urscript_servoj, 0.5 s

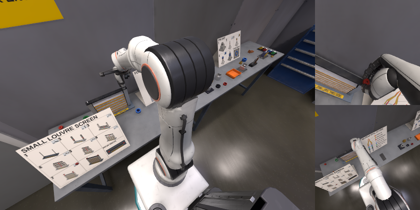R joints 4 4 115 -11 28 0, 636 -18 232, 0 1 -100, 99 -12 0, 17, tips 21 48 176, 34 83 178, 9 90 178, -14 61 79, -31 59 72. Torso joints 538. Base. Head -34 52. Camera 4 115 778, 51 -34 -79, -56 -83 0
servoj([0.0617, 0.0678, 2.0099, -0.1887, 0.4856, -0.0060])
rq_move(224)
set_thumb([0.021, 0.048, 0.176])
set_index([0.034, 0.083, 0.178])
set_middle([0.009, 0.090, 0.178])
set_ring([-0.014, 0.061, 0.079])
set_little([-0.031, 0.059, 0.072])
set_torso([0.538])
set_base([0.000, 0.000, 0.0000])
set_head([-0.5922, 0.9068])

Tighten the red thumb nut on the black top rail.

servoj([-0.0645, 0.0971, 1.9728, -0.8094, 0.7135, 0.8570])
rq_move(251)
set_thumb([0.022, 0.063, 0.171])
set_index([0.032, 0.073, 0.174])
set_middle([0.009, 0.083, 0.175])
set_ring([-0.015, 0.061, 0.080])
set_little([-0.030, 0.059, 0.072])
